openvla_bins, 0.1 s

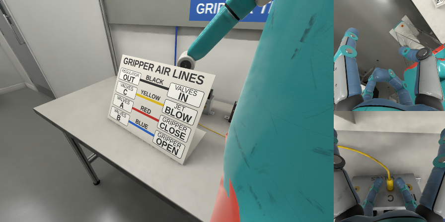R 89 -25 656, 6 76 65, -17 -63 75, 109, tips 0 -96 108, 95 0 109, 0 27 123, -28 0 123. L -310 -194 -69, 0 82 58, 54 -49 68, 50, tips 0 32 123, 73 0 123, 0 -32 123, 17 0 79. Base. Head -57 35. Camera 408, 0 -81 -58

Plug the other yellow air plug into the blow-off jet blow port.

128 125 125 127 127 127 222 128 128 128 128 128 128 128 128 128 128 128 128 128 128 128 128 128 128 100 128 128 128 128 128 128 128 128 128 128 128 128 128 128 128 128 128
